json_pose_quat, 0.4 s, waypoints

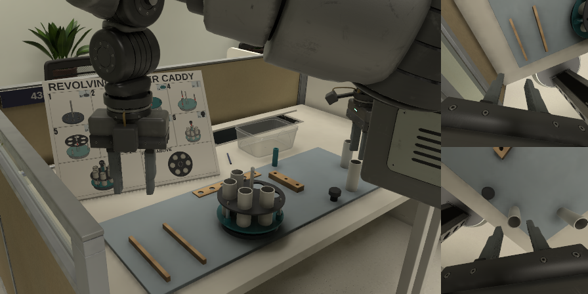R 359 -328 871, 0 0 -100, 76 -65 0, 45. L 450 270 956, 0 0 -100, -71 -71 0, 40. Base. Camera -41 581 1268, 64 -66 -39, -71 -70 3
{"right": {"position": [0.359, -0.328, 0.871], "rotation": [0.001, -0.907, -0.421, 0.000], "gripper": 0.045}, "left": {"position": [0.450, 0.270, 0.956], "rotation": [0.002, 0.924, -0.382, 0.002], "gripper": 0.040}, "base": [0.000, 0.000, 0.000]}

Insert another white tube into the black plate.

{"right": {"position": [0.361, -0.326, 0.854]}, "left": {"rotation": [0.001, 0.924, -0.382, 0.001]}}
